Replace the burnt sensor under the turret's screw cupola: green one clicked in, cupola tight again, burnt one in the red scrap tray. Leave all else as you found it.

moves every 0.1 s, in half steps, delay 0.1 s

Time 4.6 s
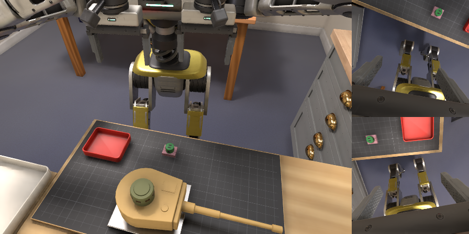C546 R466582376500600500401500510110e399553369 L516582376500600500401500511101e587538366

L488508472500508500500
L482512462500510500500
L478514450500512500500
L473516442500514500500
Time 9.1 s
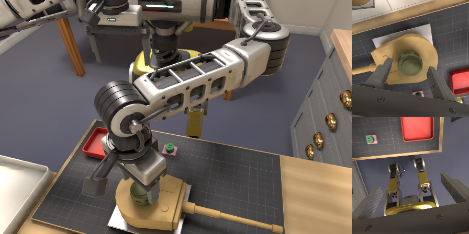C546 R466582376500600500401500510110e399553369 L482611305500600500424500565066e539557349

L500512500
L500512500
L500512500
L502512499
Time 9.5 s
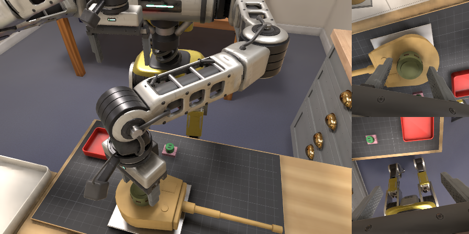C546 R466582376500600500401500510110e399553369 L481613305500600500424500565066e539559349

L500510500
L500510500
L499512498
L499512498
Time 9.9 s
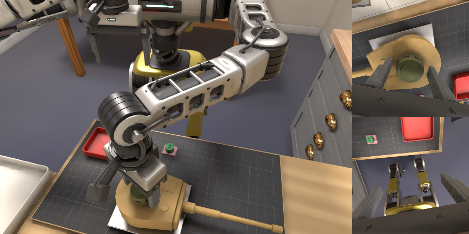C546 R466582376500600500401500510110e399553369 L482615305500600500424500565066e539560349

L500512500
L500512500
L500508500
L498504501
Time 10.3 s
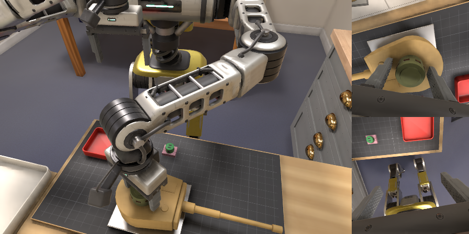C546 R466582376500600500401500510110e399553369 L482618305500600500424500565066e539561349

hold
hold
hold
L501500502500502500460
L501500502500502500460
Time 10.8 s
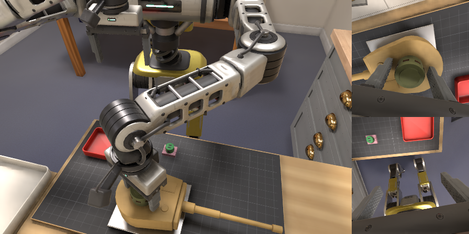C546 R466582376500600500401500510110e399553369 L481619305500600500424500565066e539562349

L501500502500500500460
L501500502500500500490
L501500502502500499490
L501500502502500499490
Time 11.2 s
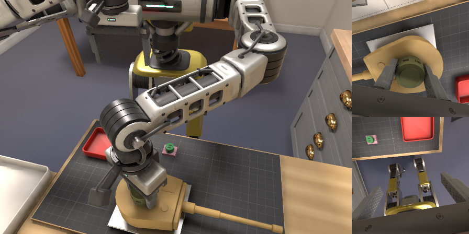C546 R466582375500600500401500510110e399553369 L481619305500600499425500566049e539562349

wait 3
L501500502500496500500
L499500503500492500500
L499500503500490500500
L499498503500488500500
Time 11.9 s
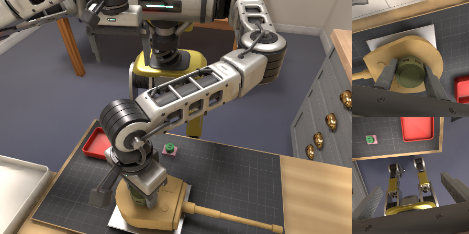C546 R466582375500600500401500510110e399553369 L481619305500600500423500564049e539562349

L499498503500488500500
L499498503500488500500
L499498503500486500500
L499498503501486502500
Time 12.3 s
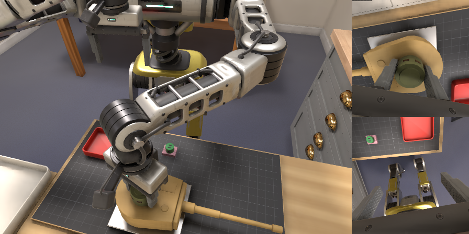C546 R466582375500600500401500510110e399553369 L482619305500600500419500559049e539562349

L499498503501486502500
L499498503500486500500
L497498503500484500500
L497498503501486502500e500492500
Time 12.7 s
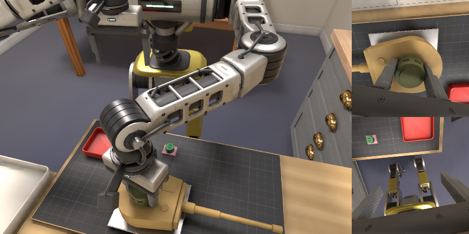C546 R466582375500600500401500510110e399553369 L482619305500600500414500551049e539562349

L497498503501490502500
hold
hold
hold
L497498503500500500504
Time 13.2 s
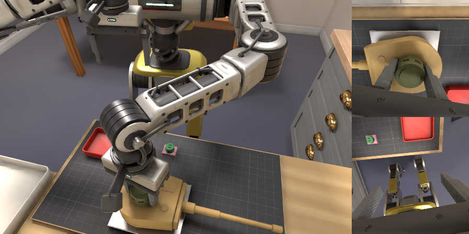C546 R466582375500600500401500510110e399553369 L482619305500600500411500545049e539561349

hold
hold
L498498501
hold
hold
hold
hold
hold
L500498500
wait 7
L500498500500492500500
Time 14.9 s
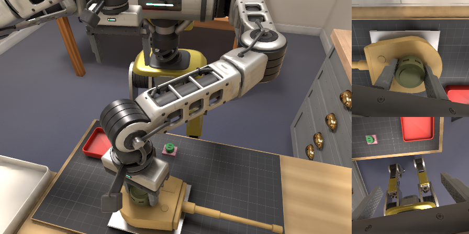C546 R466582376500600500401500510110e399553369 L482619305500600500411500545049e539561349

L500498500500480500500
L500498500500472500500
L498498501500468500500
L498498501500468500500
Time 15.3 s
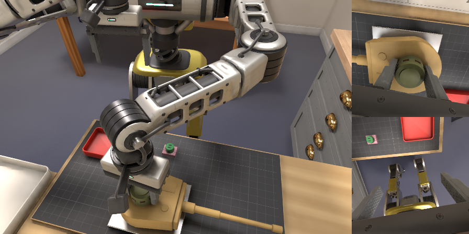C546 R466582376500600500401500510110e399553369 L482619305500600500405500531049e539561349

L498498501500468500500
L498498501500470500500
L500498500500470500500
L500498500500470500500
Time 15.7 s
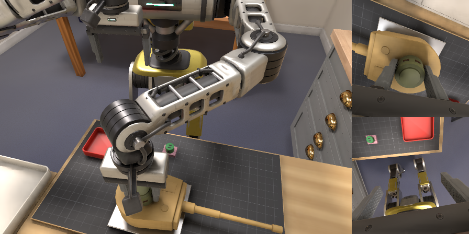C546 R466582376500600500401500510110e399553369 L482619305500600500400500508049e539561349

L498498501500470500500
L501498502500470500500
L501498502500468500500
L499498503500468500500
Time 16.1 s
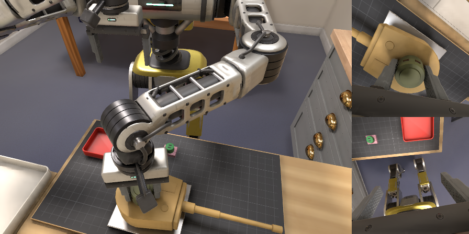C546 R466582375500600500401500510110e399553369 L482619305500600500401500485049e539562349

L501498502500470500500
L500498500500470500500
L500498500500470500500
L500498500500470500500
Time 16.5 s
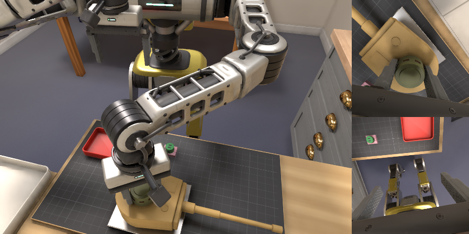C546 R466582375500600500401500510110e399553369 L482618305501600500406500465049e539562349

L500498500500470500500
L500498500500476500500
hold
hold
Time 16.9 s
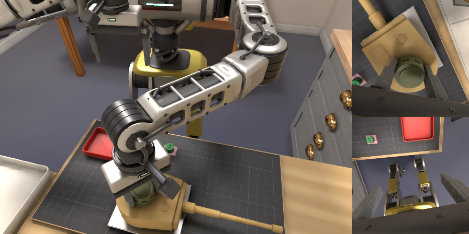C546 R466582376500600500401500510110e399553369 L482618305500600500416500445049e540562349

hold
L500498500500486500500
L501498502500460500500
L501498502500444500500
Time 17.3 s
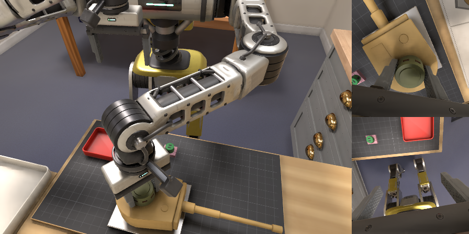C546 R466582376500600500401500510110e399553369 L482618305500600500418500442049e540562349

L501498502500440500500
L501498502500438500500
L501498502500438500500
L499496503500438500500
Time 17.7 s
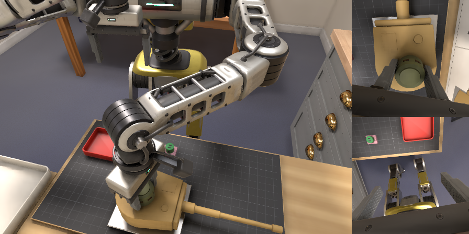C546 R466582376500600500401500510110e399553369 L483618305500600500451500413049e540563349

L499496503500438500500
L499496503500440500500
L501498502500454500500
L500498500500476500500
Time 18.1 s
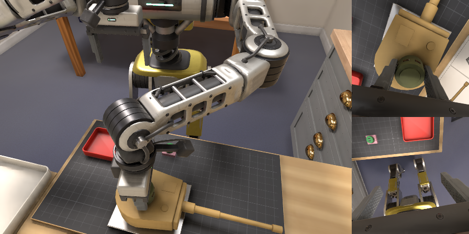C546 R466582375500600500401500510110e399553369 L483618306500600500495500400049e540564349

hold
hold
L500500500
hold
L500498500
hold
L498496501
hold
L500500500
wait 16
L500500500500500500525
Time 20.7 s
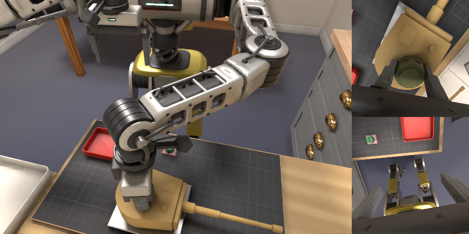C546 R466582376500600500401500510110e399553369 L483618306500600500506500400049e541564349

hold
hold
hold
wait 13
L500500500500512500500
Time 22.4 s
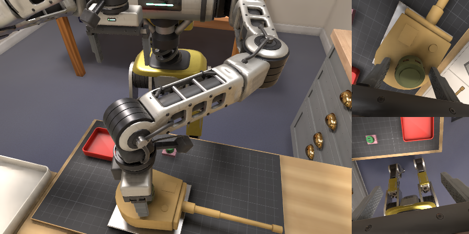C546 R466582376500600500401500510110e399553369 L483618306500600500506500400074e541564349

L498500501500536500500
L498500501500554500500
L497500499500560500500
L497500499500562500500
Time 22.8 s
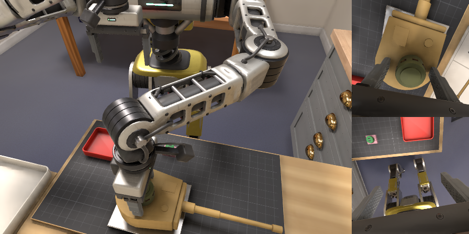C546 R466582376500600500401500510110e399553369 L482618306500600500477500403074e540564349

L498500501500562500500
L500500500500562500500
L500500500500562500500
L500500500500560500500
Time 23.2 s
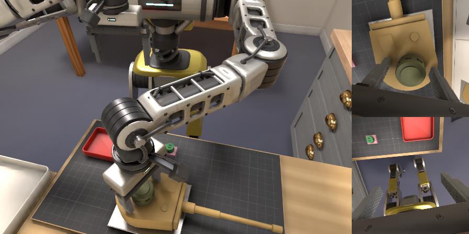C546 R466582376500600500401500510110e399553369 L482618306500600500435500424074e540565349

L500500500500560500500
L500500500500562500500
L500500500500562500500
L500500500500560500500
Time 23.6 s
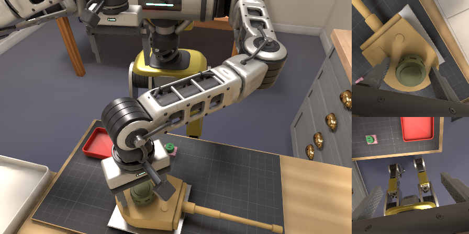C546 R466582376500600500401500510110e399553369 L482618306500600500410500456074e540565349

L500500500500560500500
L500500500500562500500
L500500500500562500500
L500500500500562500500
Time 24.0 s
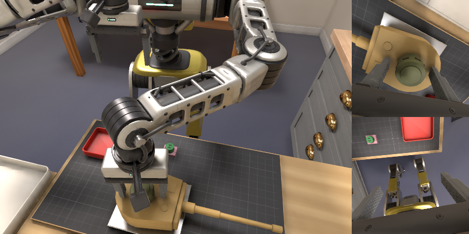C546 R466582376500600500401500510110e399553369 L482618306500600500400500500074e540565349

L499500498500562500500
L499500498500560500500
L498500501500560500500
L498500501500562500500
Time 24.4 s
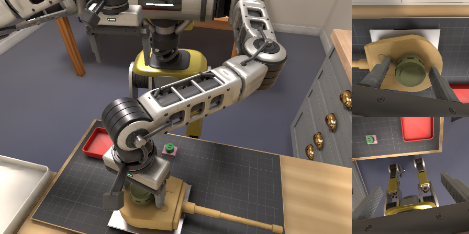C546 R466582376500600500401500510110e399553369 L482618305500600500411500545074e540566349

L500500500500562500500
L500500500500560500500
L500500500500560500500
L500500500500562500500
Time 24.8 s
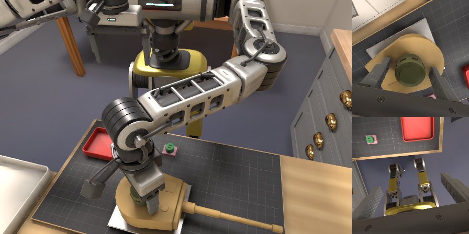C546 R466582376500600500401500510110e399553369 L482618306500600500445500584074e540566349

L502500499500562500500
L502500499500562500500
L500500500500550500500
L501500502500524500500
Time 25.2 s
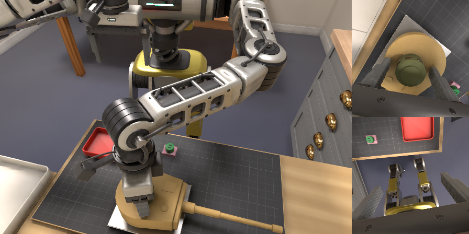C546 R466582376500600500401500510110e399553369 L482618305500600500483500599074e540566349

hold
L500500500500500500500
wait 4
L498500501500500500493
hold
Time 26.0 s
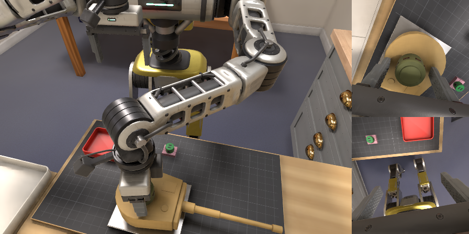C546 R466582376500600500401500510110e399553369 L482618306500600500494500600074e540566349

L500500500500500500493
hold
L502500499500500500493
hold
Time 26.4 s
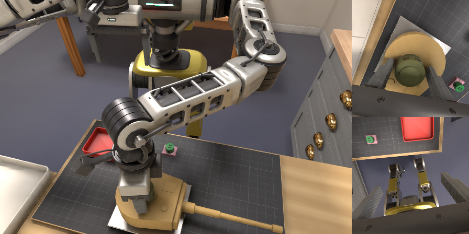C546 R466582376500600500401500510110e399553369 L482618306500600500494500600062e540566349

L500500500500500500493
hold
L500500500500500500493
hold
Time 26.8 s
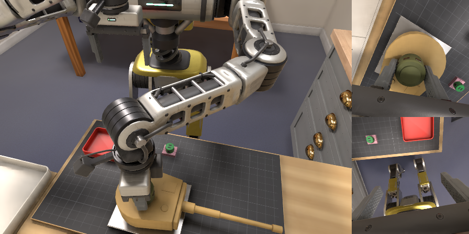C546 R466582376500600500401500510110e399553369 L482618306500600500494500600049e540566349

hold
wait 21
L500500500500484500500
L500500500500454500500
L500500500500430500500
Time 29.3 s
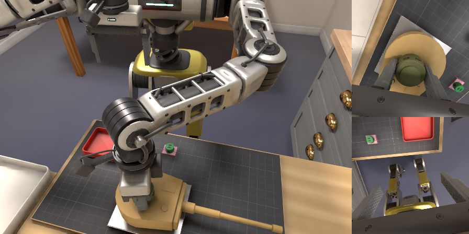C546 R466582376500600500401500510110e399553369 L482618306500600500490500599049e540566349

L500500500500422500500
L500500500500420500500
L498500501500420500500
L498500501500422500500
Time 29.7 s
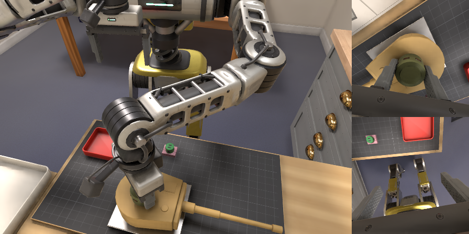C546 R466582376500600500401500510110e399553369 L482618306500600500445500583049e540568349

L500500500500422500500
L500500500500420500500
L500500500500420500500
L498500501500420500500
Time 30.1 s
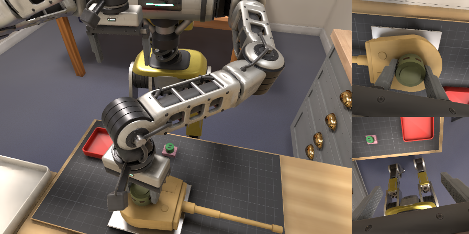C546 R466582376500600500401500510110e399553369 L482618306500600500405500531049e540569349

L498500501500420500500
L498500501500422500500
L500500500500422500500
L500500500500420500500
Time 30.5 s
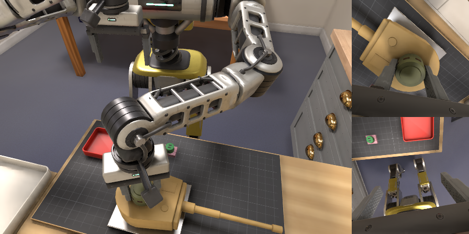C546 R466582376500600500401500510110e399553369 L482618306500600500404500472049e539571349

L500500500500420500500
L500500500500422500500
L500500500500422500500
L500498500500420500500
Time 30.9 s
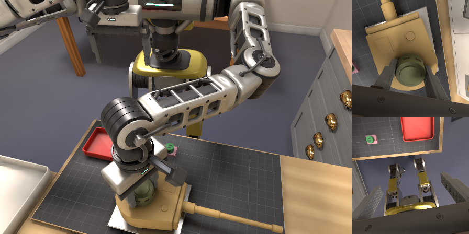C546 R466582376500600500401500510110e399553369 L482618306500600500431500428049e538572349

L500498500500420500500
L500498500500420500500
L500500500500436500500
L500500500500468500500
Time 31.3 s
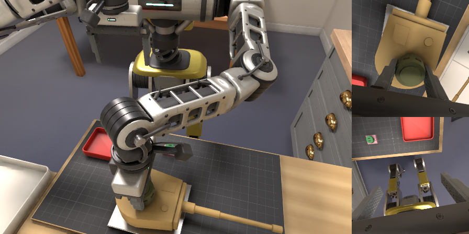C546 R466582376500600500401500510110e399553369 L482618306500600500491500400049e538574350

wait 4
L500498500
hold
hold
L500496500
hold
L500500500
hold
hold
hold
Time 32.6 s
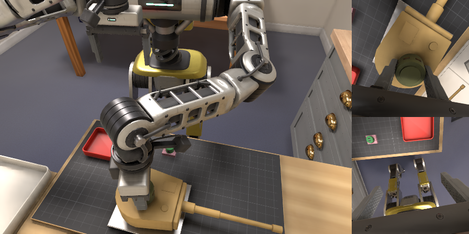C546 R466582376500600500401500510110e399553369 L482618306500600500505500400049e537575350

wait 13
L500500500500500500525
hold
hold
hold
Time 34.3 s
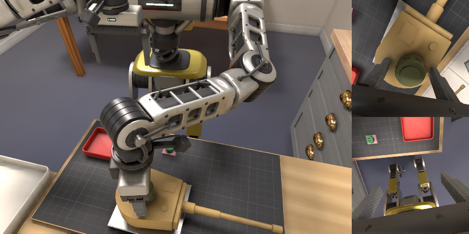C546 R466582376500600500401500510110e399553369 L482618306500600500505500400074e537575350

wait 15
L500498500
hold
hold
hold
L500500500500514500500
L500500500500538500500
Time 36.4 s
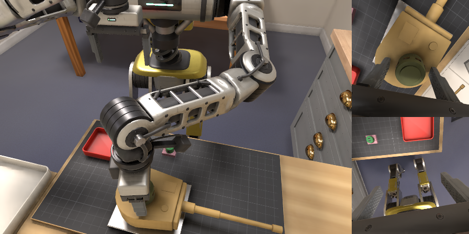C546 R466582376500600500401500510110e399553369 L482618306500600500505500400074e537575350

L500500500500556500500
L500500500500562500500
L502500499500562500500
L502500499500560500500
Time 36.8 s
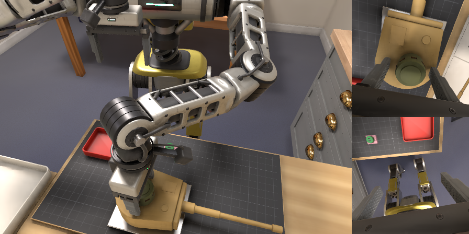C546 R466582376500600500401500510110e399553369 L482618306500600500469500405074e538574350

L500500500500560500500
L500500500500562500500
L500500500500562500500
L500500500500560500500
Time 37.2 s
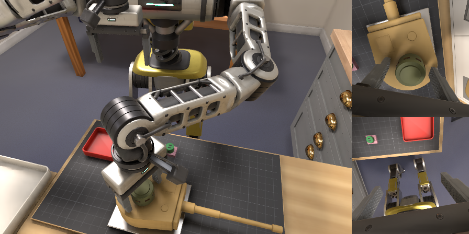C546 R466582376500600500401500510110e399553369 L482618306500600500434500425074e538574350

L500500500500560500500
L499500498500562500500
L499500498500562500500
L500500500500562500500
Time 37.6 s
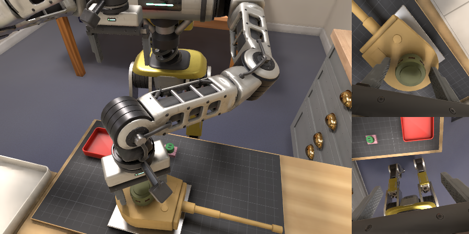C546 R466582376500600500401500510110e399553369 L482618305500600500405500468074e538573350

L501500502500562500500
L500500500500560500500
L500500500500560500500
L500500500500562500500
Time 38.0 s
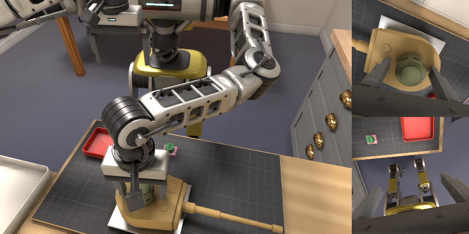C546 R466582376500600500401500510110e399553369 L482618305500600499401500514074e539573349

L500500500500562500500
L500500500500560500500
L500500500500560500500
L498500501500562500500
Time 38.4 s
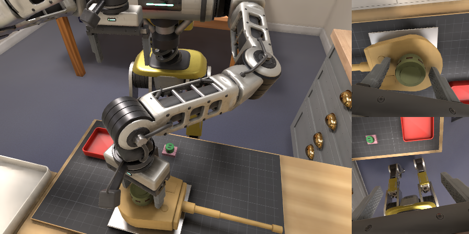C546 R466582376500600500401500510110e399553369 L482618306499600500417500556074e539572349

L498500501500562500500
L500500500500562500500
L500500500500562500500
L500500500500560500500
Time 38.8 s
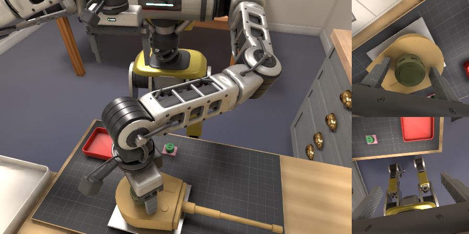C546 R466582376500600500401500510110e399553369 L482618306499600500452500588074e539572349

L498500501500560500500
L500500500500548500500
hold
L500500500500506500500
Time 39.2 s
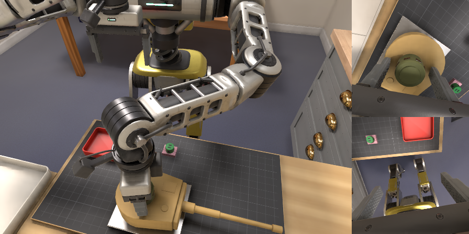C546 R466582376500600500401500510110e399553369 L482618306499600500492500600074e539571349

L500500500
hold
hold
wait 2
L500500500500498500493
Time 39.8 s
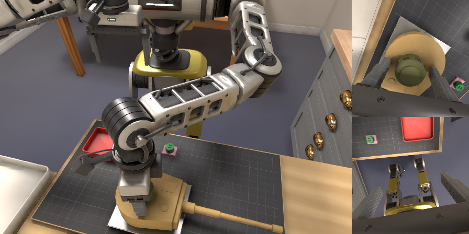C546 R466582376500600500401500510110e399553369 L482618306499600500495500600074e539571349

hold
hold
L500500500500500500504
hold
hold
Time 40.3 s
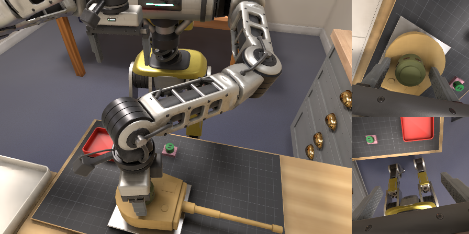C546 R466582376500600500401500510110e399553369 L482618306499600500494500600074e539571349

L500500500500500500504
L500500500500500500504
L500500500500500500504
L500500500500500500504
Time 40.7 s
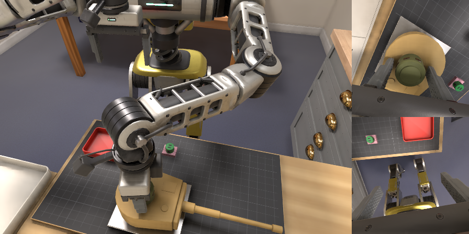C546 R466582376500600500401500510110e399553369 L482618306499600500494500600057e539571349

L500500500500500500504
L500500500500500500504
L500500500500500500504
L500500500500500500504
